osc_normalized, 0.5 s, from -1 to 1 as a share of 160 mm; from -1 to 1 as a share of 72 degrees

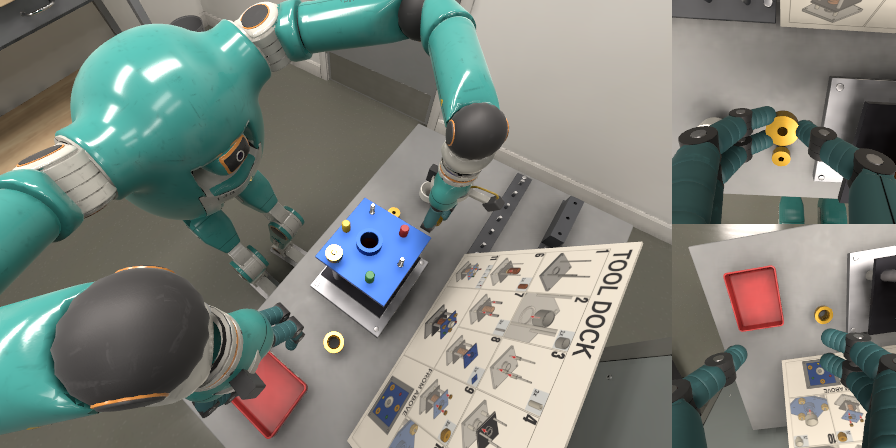R 518 -234 227, 1 1 -100, 10 99 1, 62, tips 0 -40 145, 12 39 146, -12 39 146. L 579 151 90, 0 1 -100, -1 -100 -1, 16, tips 0 18 144, 12 -15 146, -12 -16 146. Base. Camera 626 -184 634, -32 34 -88, 79 61 -6

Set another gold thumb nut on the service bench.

[0.000, 0.000, 0.000, 0.000, 0.000, 0.000, 0.00, 0.000, 0.000, 0.000, 0.000, 0.000, 0.000, 0.000, 0.000, 0.000, -0.004, 0.000, -0.407, 0.000, 0.000, 0.000, 0.98, 0.000, 0.000, 0.000, 0.000, 0.000, 0.000, 0.000, 0.000, 0.000, 0.000, 0.000, 0.000]
